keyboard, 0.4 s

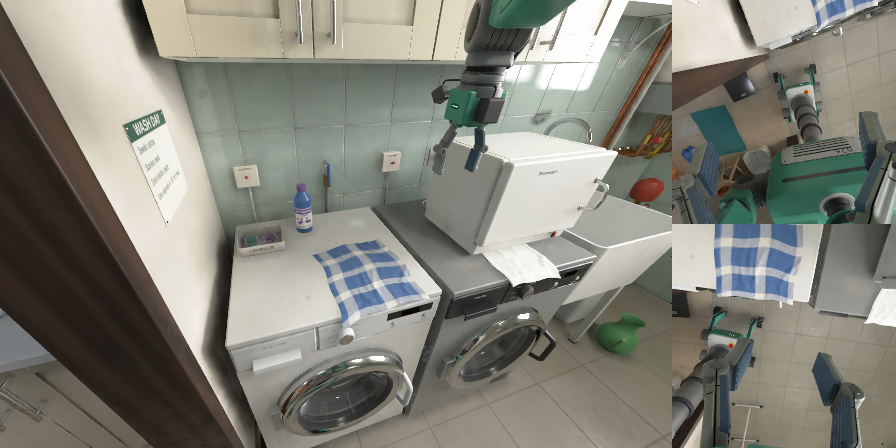R 233 157 463, -1 100 5, 98 0 21, 60. L -136 -76 242, 0 100 0, 98 0 18, 116. Base. Head -10 32. Camera 1393, 0 53 85, 100 0 0

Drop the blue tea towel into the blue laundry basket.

R> a38 f84 w28 i1 q1 j1
